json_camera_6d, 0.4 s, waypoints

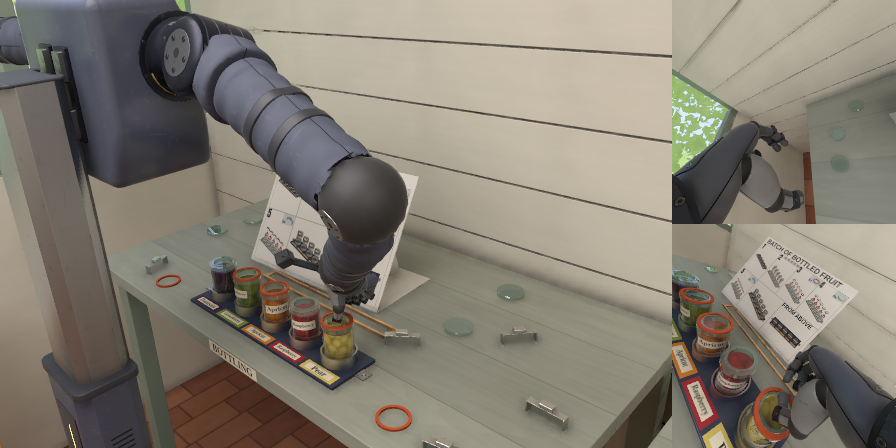R 11 164 1151, -6 81 58, 28 -55 79, 5, tips 17 32 106, 18 62 108, 6 43 74, -10 40 64, -22 40 58. L -417 -252 1594, 6 92 39, -37 39 -85, 67, tips 15 -6 124, 24 -87 125, 7 -87 125, -10 -40 66, -21 -39 60. Base. Camera 700, -6 -92 -40
{"right": {"position": [0.011, 0.164, 1.151], "rotation": [-0.958, -0.213, 0.190, 0.278, -0.549, 0.788], "gripper": 0.005, "thumb": [0.017, 0.032, 0.106], "index": [0.018, 0.062, 0.108], "middle": [0.006, 0.043, 0.074], "ring": [-0.010, 0.040, 0.064], "little": [-0.022, 0.040, 0.058]}, "left": {"position": [-0.417, -0.252, 1.594], "rotation": [0.929, 0.095, -0.358, -0.366, 0.388, -0.846], "gripper": 0.067, "thumb": [0.015, -0.006, 0.124], "index": [0.024, -0.087, 0.125], "middle": [0.007, -0.087, 0.125], "ring": [-0.010, -0.040, 0.066], "little": [-0.021, -0.039, 0.060]}, "base": [0.000, 0.000, 0.000]}

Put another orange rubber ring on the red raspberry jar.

{"right": {"position": [0.025, 0.145, 1.113], "rotation": [-0.960, -0.183, 0.213, 0.279, -0.537, 0.797], "gripper": 0.006, "thumb": [0.017, 0.031, 0.106], "index": [0.018, 0.062, 0.108], "middle": [0.006, 0.043, 0.074], "ring": [-0.010, 0.040, 0.066], "little": [-0.022, 0.039, 0.059]}, "left": {"position": [-0.417, -0.252, 1.594], "rotation": [0.929, 0.095, -0.358, -0.366, 0.388, -0.846], "gripper": 0.067, "thumb": [0.015, -0.006, 0.124], "index": [0.024, -0.088, 0.125], "middle": [0.006, -0.087, 0.125], "ring": [-0.010, -0.040, 0.066], "little": [-0.021, -0.039, 0.060]}, "base": [0.000, 0.000, 0.000]}
